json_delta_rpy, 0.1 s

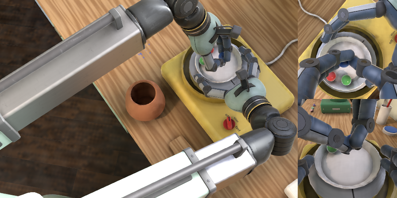R 546 -396 114, 76 54 -38, 60 -79 9, 103, tips 0 -61 145, 12 59 147, -12 60 146. L 551 -394 151, 5 -39 -92, -99 12 -10, 1, tips 0 10 143, 12 2 140, -12 -19 148. Camera 30 -410 1110, 37 15 -91, 19 -98 -9

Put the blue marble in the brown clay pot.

{"right": {"grip": 0.80}, "left": {"grip": 0.00, "middle": {"middle_x": 0.0, "middle_y": 1.4, "middle_z": -0.9}}}
